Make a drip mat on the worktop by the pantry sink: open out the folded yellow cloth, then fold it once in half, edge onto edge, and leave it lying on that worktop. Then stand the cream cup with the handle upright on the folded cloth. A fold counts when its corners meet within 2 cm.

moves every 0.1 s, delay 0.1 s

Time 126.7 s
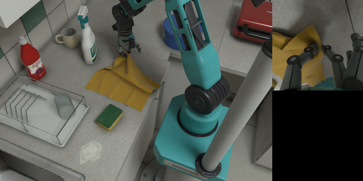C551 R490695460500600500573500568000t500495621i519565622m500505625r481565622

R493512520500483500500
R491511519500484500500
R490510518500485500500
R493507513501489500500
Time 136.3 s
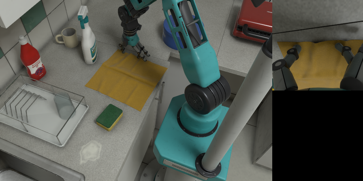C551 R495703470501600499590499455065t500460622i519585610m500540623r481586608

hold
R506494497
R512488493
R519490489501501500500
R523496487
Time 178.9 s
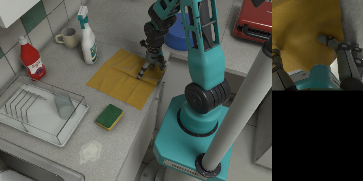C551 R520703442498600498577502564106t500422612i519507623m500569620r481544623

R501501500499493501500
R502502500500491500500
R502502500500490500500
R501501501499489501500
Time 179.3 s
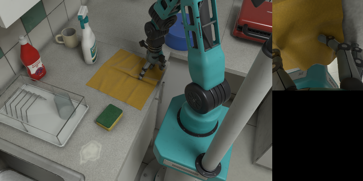C551 R521703443499600498571502570106t500422612i519507623m500569620r481542623

R501501501499490501500
hold
R500502500500498500500
hold
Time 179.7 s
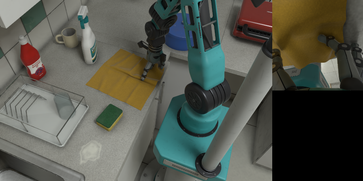C551 R521703443499600497562503578106t500422612i519508623m500569620r481541623

hold
Rr500487500
hold
hold
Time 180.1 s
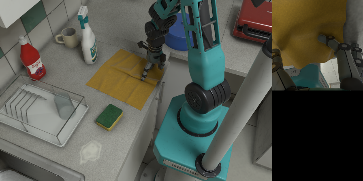C551 R521703443499600498562502579106t500422612i519507623m500569620r481537623

hold
hold
hold
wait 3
R501501500500496500500
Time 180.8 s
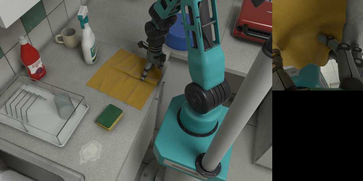C551 R521703443499600498561503579106t500422612i519507623m500569620r481529623

R501501500500491500500
R501501500500489500500
R501501501500489500500
R502501501500490500500
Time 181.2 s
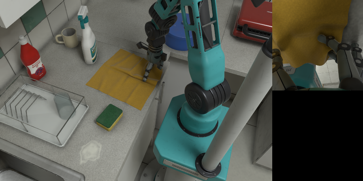C551 R522703443499600498551502586106t500422612i519507623m500569620r481528622

R501501501500491500500
R501501500
R500501500500498500500
hold
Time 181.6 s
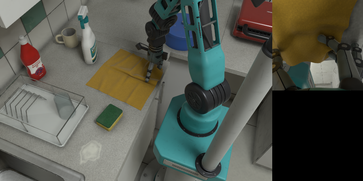C551 R522704444500600498542502591106t500422612i519507623m500569620r481527622

hold
hold
R500502500
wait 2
R500502499500500500500m500495502
Rm500496501
Rm500496501
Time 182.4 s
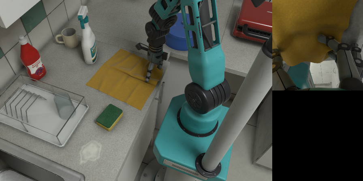C551 R522704444500600499542501591106t500422612i519507623m500566621r481527622

Rm500496500
Rm500495501
Rm500495501
Rm500494501
Rm500494501
Rm500495500
Rm500495500
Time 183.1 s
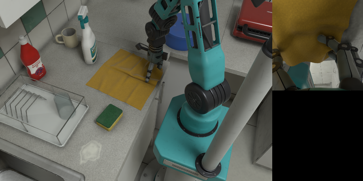C551 R522704444500600499542501591106t500421612i519507623m500556623r481527622

Rm500495500
Rm500497500
Rm500493500
Rm500485501
Rt500499500m500485501
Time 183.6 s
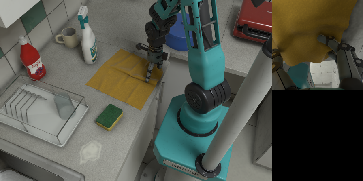C551 R522704444500600499542501591106t500421612i519507623m500547623r481527622

Rm500484500
Rm500484500
Rt500499499m500485499
Rm500485498
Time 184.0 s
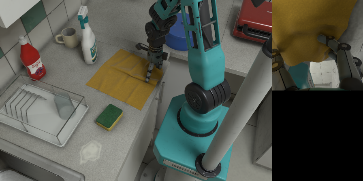C551 R522704444500600499542501591100t500420612i519507623m500535623r481527622

Rm500486498
Rm500496500r500500501
Rm500505501
Rt500499500m500509501
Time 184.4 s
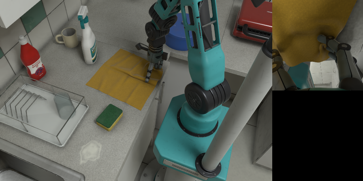C551 R522704444500600499542501591088t500419611i519507623m500523622r481528623

Rm500508501
R500502500
Rt500501500
Rt500501501m500503500
R500500500500500500500m500504500
R500498499m500505500
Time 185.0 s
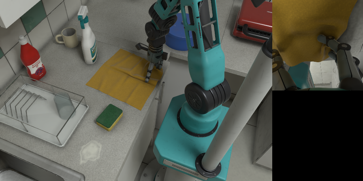C551 R522704444500600499542501591096t500419611i519507623m500531623r481527623

R500498501m500502500
R501499503m500499500
R502500503m500498500
R501500502m500498500
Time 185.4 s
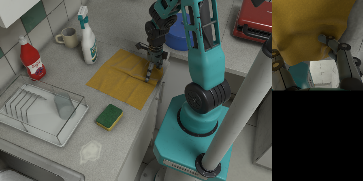C551 R522703444500600499542501591100t500419612i519508623m500534623r481528623

hold
hold
Ri500502500r500503500
Ri500507499m500491500r500516500
Ri500511502r500514500
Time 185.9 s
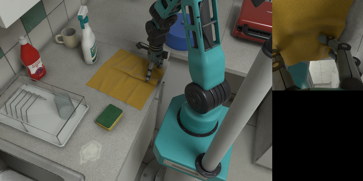C551 R522703445500600499542501591098t500420612i519508623m500533623r481528623

Ri500515504r500516499
Ri500515503r500516498
Ri500516502r500516497
Ri500516501r500516496
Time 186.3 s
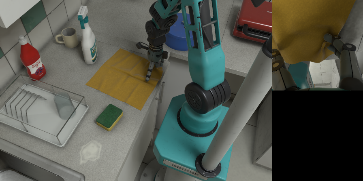C551 R522703445500600499542501591090t500420612i519520626m500525623r481547623

Ri500516501r500513496
Ri500516500r500510497
Ri500516499r500507498
Ri500516498r500506499
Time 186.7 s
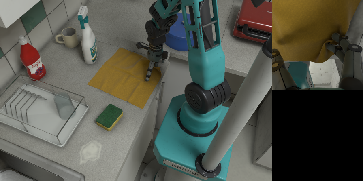C551 R522703445500600499542501591089t500420612i519536627m500524623r481564619

Ri500516497r500505499
Rt500501500i500516496r500505498
Ri500516495r500505498
Rt500501500i500515494r500505498
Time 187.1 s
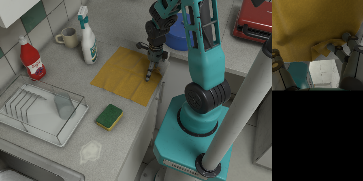C551 R522703445500600499542501591089t500420612i519554624m500524623r481570617

R501500502i500515493r500504498
R502500503i500512495r500504498
R502500504i500508496r500504498
R502500504i500506497r500504498
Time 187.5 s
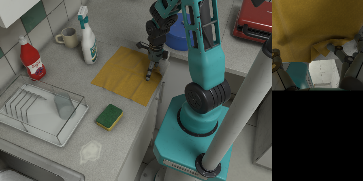C551 R523703445500600499542501591088t500422612i519572617m500524623r481576615

Ri500506497r500504498
R500500501i500505497r500504498
Ri500505497r500504498
Ri500505497r500504497
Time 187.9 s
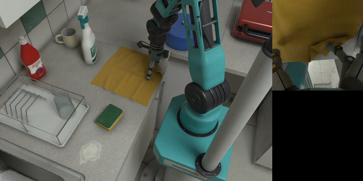C551 R523703446500600499542501591088t500421612i519579614m500524623r481582612

Ri500504497
R500498500i500503498
R500494500
R500490501i500502498
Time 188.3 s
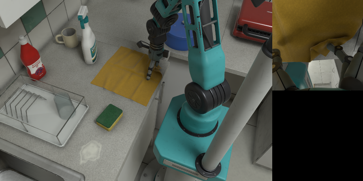C551 R523703446500600499542501591087t500422612i519584611m500524623r481585610

R501488502
R503488506
R504491509i500502498
R503494509
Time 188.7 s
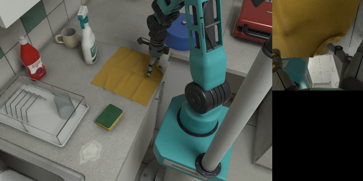C551 R524698448500600499542501591087t500422612i519583611m500524623r481585610

hold
Ri500503497
hold
hold
R502495499500514500500t500512507m500505500r500502498
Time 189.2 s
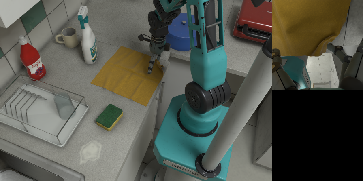C551 R525696450500600499542501591087t500422612i519583611m500524623r481585610

R504491499501528500500t500522509
R506492498501534500500t500524508
R508496496501534499500t500521505
R510498495500534499500t500517502
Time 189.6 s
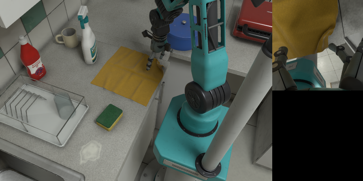C551 R526694449500600500569500572075t500438620i519583612m500528623r481584610

R511499495500534500500t500515501
R512500496500534500500t500514500
R511500496500533500500t500513500
R511499495500533500500t500511500
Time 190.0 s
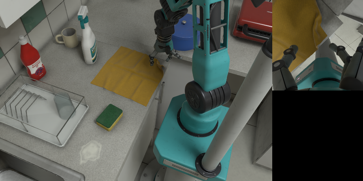C551 R531693447500600500596500529058t500456622i519583612m500528623r481584610

R511499495500531500500t500510500
R507500497500520500500t500497500m500499500
Rt500504499i500502498m500489498r500501499
R500500500500501499500t500501500i500504497m500501500r500502498
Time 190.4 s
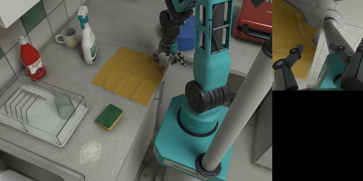C551 R535693446499600500599501488048t500465622i519583612m500528623r481584610

Rt500504499m500503500
R500500500500500500500t500504500i500502498r500503497
Ri500503497
Ri500503497
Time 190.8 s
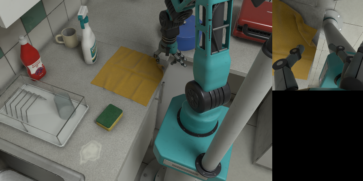C551 R535693446500600500599500487046t500467622i519584611m500528623r481584610

Ri500502498r500502498
R498500501t500501500
R490502508501500503500
R481504515501500507500i500502498
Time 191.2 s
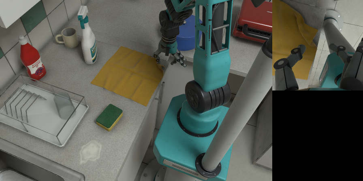C551 R534693446500600500599500487045t500469622i519582612m500529623r481584611

R477505518501500509500i500502498
R477506518501500508500i500502498
R483510512501500506500
R489515506
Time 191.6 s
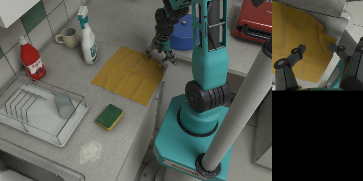C551 R525696454488599501598512487044t500469622i519580613m500529623r481584611

R495515501
R498511500
R500506500
hold
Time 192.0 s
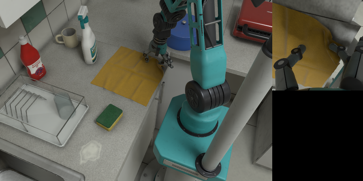C551 R522701454487599502598513487044t500469622i519580614m500529623r481584611

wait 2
R500501500
R500502500
R500503500
R500504500
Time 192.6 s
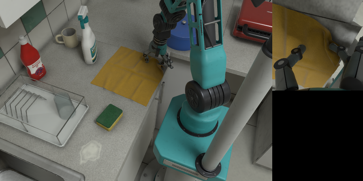C551 R522702454487599502598514487044t500469622i519580614m500529623r481584611

R500504500
R500500500
hold
Rm500501501
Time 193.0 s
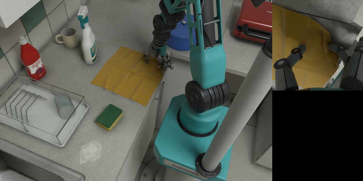C551 R523703454487599502598513487044t500469622i519580614m500528622r481584611

Rm500500501
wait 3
R501501501500499500500
R504501502500497500500
R507501504500495499500m500501500
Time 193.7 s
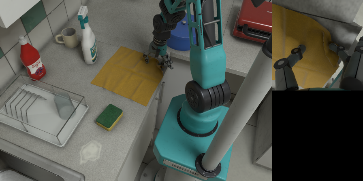C551 R523702454487599502598513487044t500469622i519580614m500528623r481584611

R509501504500494500500
R510502503500494500500m500502500r500503497
R510502503500494500500
R509501502500495500500m500504501r500502498
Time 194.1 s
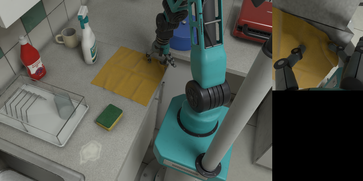C551 R526703456487599501599513495042t500469622i519580614m500527623r481584611

R509501501500496500500
R508502500500497500500m500505501
R507502499500497500500m500505501
R505502499m500506501r500502498
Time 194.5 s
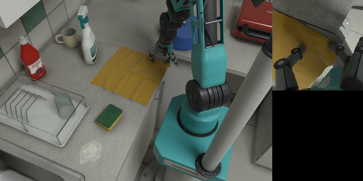C551 R530703456487599500599513502042t500469622i519580614m500526622r481583611

R503501499500499500500
R502501499500499500500m500507502
Rm500507502r500502498
hold
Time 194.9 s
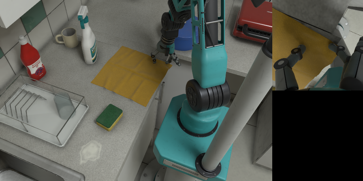C551 R531703456488599500599512504043t500469622i519580614m500527623r481582612

Rm500507501r500502498
Rr500504496
R500503500500500498500m500507501
R500504500500500495500m500507501
R499504500500500493500
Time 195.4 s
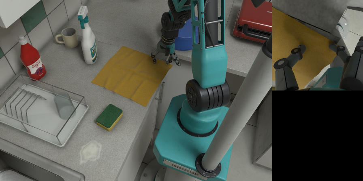C551 R532703456489599500599511504044t500469622i519580614m500528623r481582612

R499505500500500492500
R500504499500500494500
R502503499m500507502
R504503498500500499500
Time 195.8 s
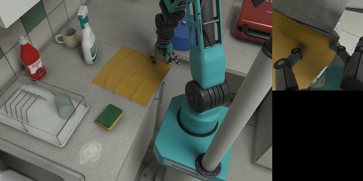C551 R531704456499600500600501505045t500469622i519580614m500529623r481582612

R504503498
Rm500505501
R502503499
Rm500504501
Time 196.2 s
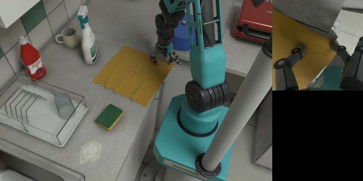C551 R532703456500600500600500505046t500470622i519580614m500530623r481582612

hold
R501503499t500501500
Rm500503501
Rm500502501
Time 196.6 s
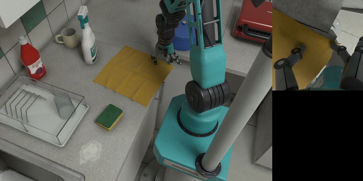C551 R533703456500600500600500505046t500470622i519580614m500531623r481582612

Ri500506495m500502500
R500498498500502500500t500505499m500492498r500504497
R501490496500504500500t500509499i500502498m500484497r500501499
R501488492500510500500t500513497i500497502m500479495r500498502
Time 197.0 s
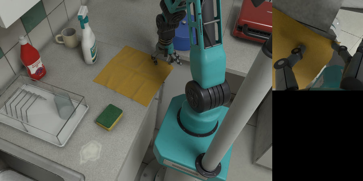C551 R533703455500600500600500503046t500471621i519583611m500532624r481582612

R502493488500518500500t500497501i500502498m500502501r500503497
R503497485500522500500t500493501m500509502
R503498484500523500500
R503498484500523500500
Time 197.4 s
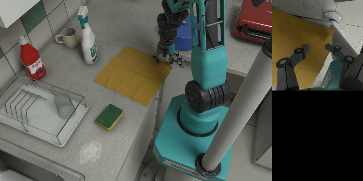C551 R534700450500600500598500481034t500475621i519584610m500524623r481584610

R503498484500523500500
R502498488500517500500
hold
hold
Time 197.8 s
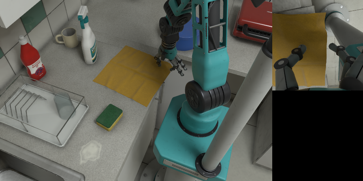C551 R535699444500600500587500451043t500470622i519586609m500528623r481586608

R501503500497500506500m500501500
R501506500495501512500t500496500m500504500
R502507501494502514500t500492500m500508500
R502506501493502515500t500492500
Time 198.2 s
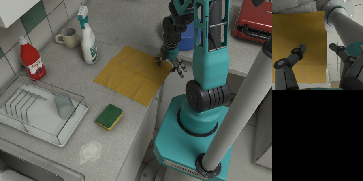C551 R535700444491600496586506450045t500470622i519586609m500529623r481586608

R502507501493502515500m500505500
R502508501493502515500
R501509501494503515500
R500509502495503514500
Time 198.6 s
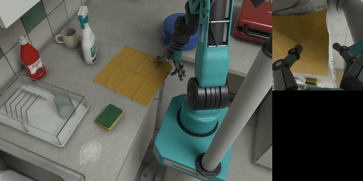C551 R536703444470594487582519446058t500463622i519586609m500536623r481586608

R498506502498502508500
R495502503501501502500
R493500503503500499500
R494499503503500498500
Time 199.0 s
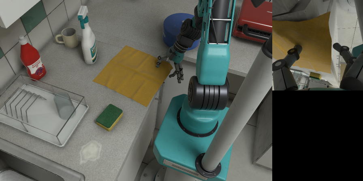C551 R535706445458589485578527443059t500462622i519586609m500536623r481586608

R495499502503500498500
R495499502503500498500
hold
hold
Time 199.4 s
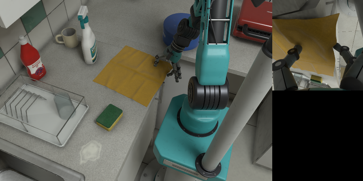C551 R532705446460591489578527444059t500462622i519586609m500536623r481586608

hold
hold
R502500499499500502500
R505500498497500503500
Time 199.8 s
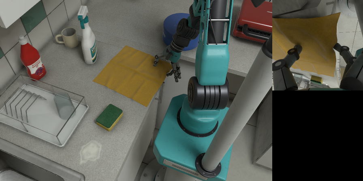C551 R532705446460591489578527444059t500462622i519586609m500536623r481586608

R507501498496501505500
R507502498496502507500
R505503499496502507500
R503503500497502507500
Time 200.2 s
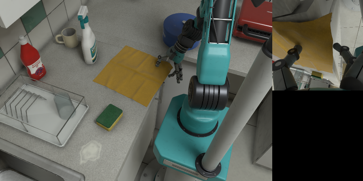C551 R535706445453587485575530441059t500462622i519586609m500536623r481586608

R500502501
R496501502501500501500
R494500503502500499500
R495499503502500498500
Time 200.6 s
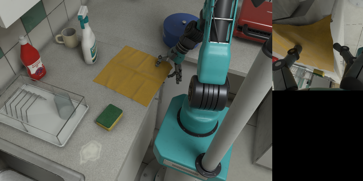C551 R534706446449584484573533440059t500462622i519586609m500536623r481586608

R496498502502500498500
R497498501502500498500
R498499500502500498500
hold
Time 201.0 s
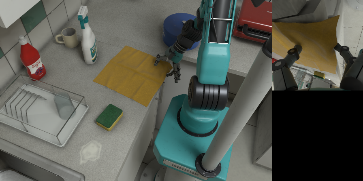C551 R532706447451586487574533441059t500462622i519586609m500536623r481586608

hold
hold
R500498500
R500495500
R500493500500499499500
